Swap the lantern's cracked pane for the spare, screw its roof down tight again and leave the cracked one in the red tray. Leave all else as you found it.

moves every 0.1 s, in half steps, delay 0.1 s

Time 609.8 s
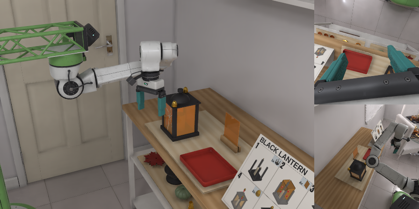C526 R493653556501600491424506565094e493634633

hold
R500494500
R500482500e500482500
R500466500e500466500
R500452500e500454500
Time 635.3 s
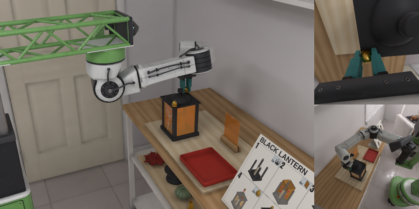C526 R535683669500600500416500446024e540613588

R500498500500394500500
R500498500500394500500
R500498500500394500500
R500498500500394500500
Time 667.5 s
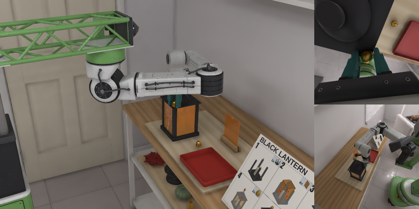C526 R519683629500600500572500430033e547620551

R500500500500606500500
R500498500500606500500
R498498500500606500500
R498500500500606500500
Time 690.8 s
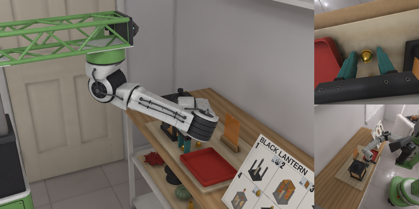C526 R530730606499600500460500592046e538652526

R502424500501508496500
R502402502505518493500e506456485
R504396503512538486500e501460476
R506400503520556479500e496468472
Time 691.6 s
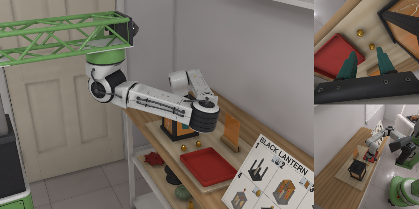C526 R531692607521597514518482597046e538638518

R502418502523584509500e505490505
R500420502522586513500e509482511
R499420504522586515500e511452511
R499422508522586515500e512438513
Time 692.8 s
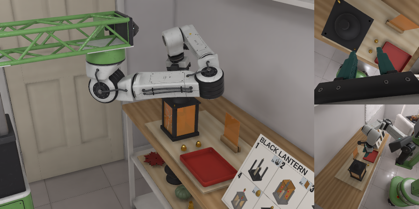C526 R528653626523596519585490448046e545613540

R481522591509572507500
R486534578506556501500
R496538551504534499500
R505536524502516500500
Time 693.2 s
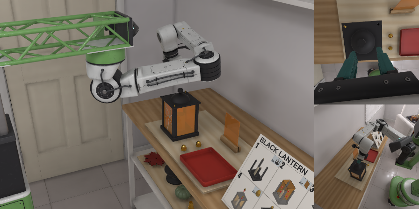C526 R524658646526596512544499410046e545610566

R505522505502506500500
hold
hold
R500500500
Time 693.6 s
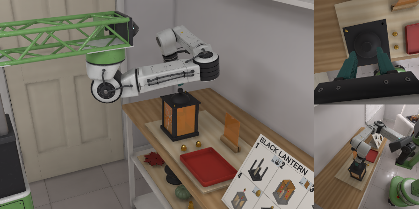C526 R525662648527596512540500408046e545611567

R502502500500500500494
R506518501
R510536503
R513546504500498500504
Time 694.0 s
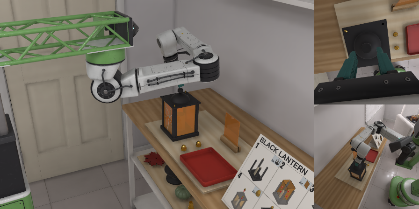C526 R526666648527596511540500408046e545614567

R511544507
R511538505
R508530503
R504518501
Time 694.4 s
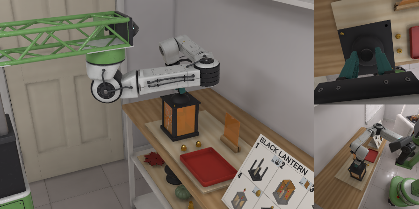C526 R528674649526596512541500409040e546617567

hold
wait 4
R500498500500500500460
hold
hold
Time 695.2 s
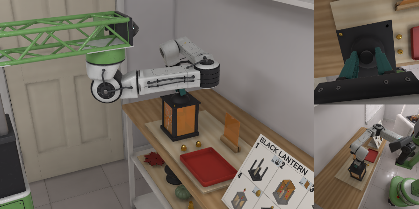C526 R528675649526596512541500409040e546619567

hold
hold
hold
R500490500
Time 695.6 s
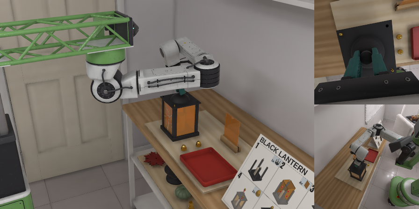C526 R528675649526596512541500409027e546619567

R500472500
R500454500
R500446500
R509448509
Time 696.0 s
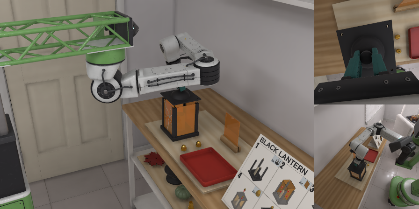C526 R528669649526596512541500409027e546616567

R521454523
R538462544
R557468563
R568478574
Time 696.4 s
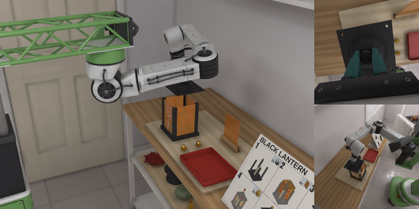C526 R536659658526596512541500409027e544610573

R572488577
R572498577
R572510577
R566532572
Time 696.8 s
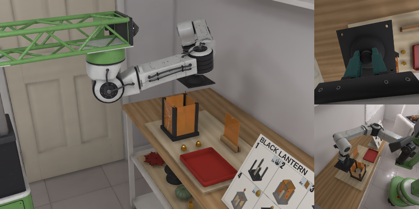C526 R552659675526596511541500409027e541611586

R556556561
R542580545
R528594529
R514604514
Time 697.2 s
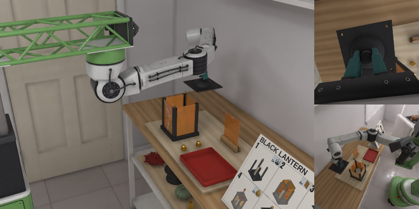C526 R561672684526596512540500409027e538617595

R505608505
R500608500500502498500
R498606498e494562501
R498604498
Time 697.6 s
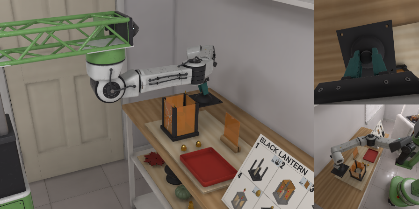C526 R562695686527596511540500408027e537629597

R498600498
R498582500
R498560500
R500538498
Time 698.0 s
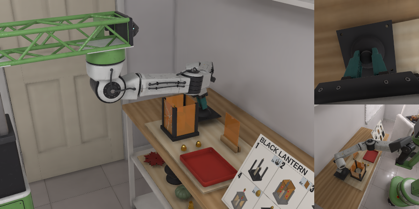C526 R562716686527596511540500408027e534642599

R500526498
R500514500
hold
hold
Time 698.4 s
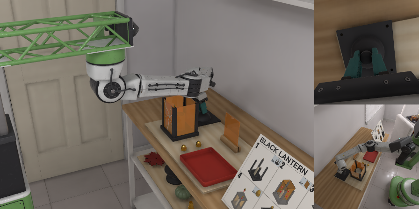C526 R562720686527596512540500408027e533644600

R500500500500500500515
hold
hold
hold
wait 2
